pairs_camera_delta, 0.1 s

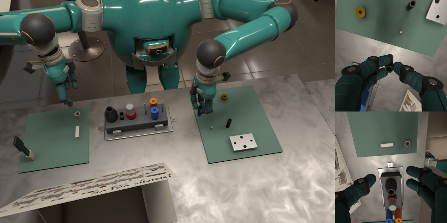R -296 -55 785, 0 57 82, -14 -82 56, 48, tips 0 -33 146, 12 32 146, -12 32 147. L 109 -13 850, 0 57 82, 40 75 -52, 4, tips 0 11 146, 12 -8 146, -12 -12 147. Base. Camera 821, 1 -57 -82

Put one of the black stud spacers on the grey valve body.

R: position x=+0 y=+0 z=+0 grip=+1 thumb thumb_x=+0 thumb_y=+0 thumb_z=+0 index index_x=+0 index_y=-1 index_z=+0 middle middle_x=+0 middle_y=+0 middle_z=+0 | L: position x=-28 y=-11 z=-9 grip=-4 thumb thumb_x=+0 thumb_y=-3 thumb_z=-1 index index_x=+0 index_y=+3 index_z=-1 middle middle_x=+0 middle_y=+4 middle_z=-2 | base forward=+0 left=+0 turn_left=+0.0
